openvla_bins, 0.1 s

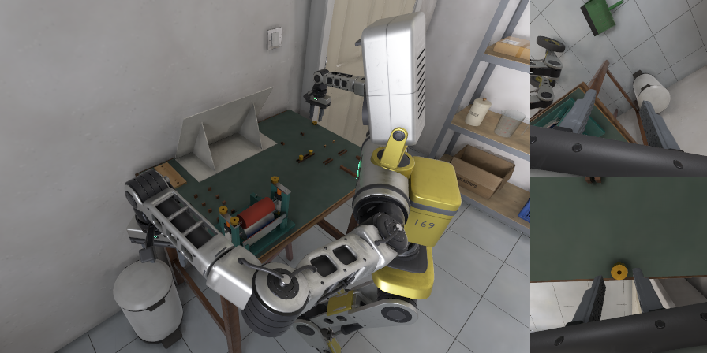R 253 -296 1516, -2 76 65, -79 -41 46, 38. L -217 183 680, -3 76 65, -99 -10 8, 60. Base. Camera 805, 2 -76 -65

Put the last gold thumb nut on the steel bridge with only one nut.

128 132 132 128 128 128 89 128 128 128 128 128 128 140 128 128 128
